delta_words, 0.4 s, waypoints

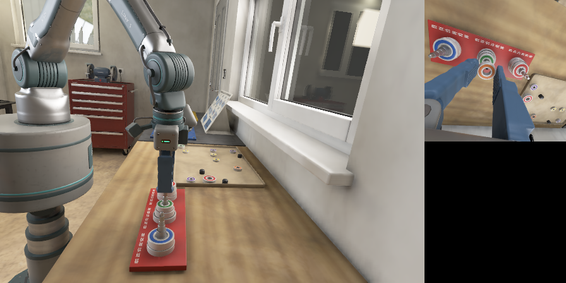R -89 246 506, -1 99 12, -13 -12 98, 34. Base. Camera 1156, 2 27 96, 100 -9 0

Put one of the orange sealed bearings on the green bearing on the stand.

R down 20 tipnear 1 close 34 B500499500
